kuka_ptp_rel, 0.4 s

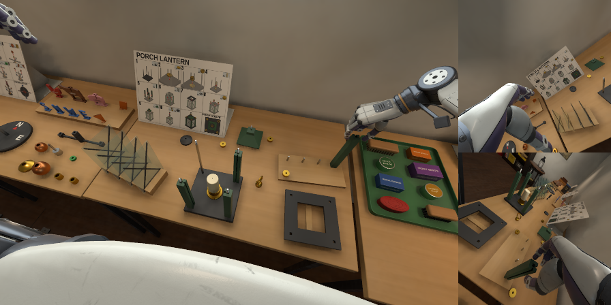R joints 80 41 -91 52 126 -78 -92, 621 -288 950, -1 -1 -100, -10 99 0, 23, tips 15 21 124, 15 73 126, 7 44 74, -10 40 66, -22 39 60. L joints -3 78 58 115 89 -109 15, 358 485 1269, 0 0 -100, -100 0 0, 96, tips 15 12 123, 21 -106 124, 4 -106 125, -13 -107 122, -28 -104 102. Torso joints 755. Base. Head 14 55. Camera 120 17 1455, 56 14 -82, 24 -97 0

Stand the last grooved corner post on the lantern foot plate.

R: PTP_REL {A1 -0.54, A2 -0.33, A3 0.16, A4 -0.66, A5 -0.09, A6 0.13, A7 -0.51}
R: GRIP(21.9)
R: SET_thumb({thumb_x 0.1, thumb_y 2.0, thumb_z 0.0})
R: SET_index({index_x 0.0, index_y -2.5, index_z 0.0})
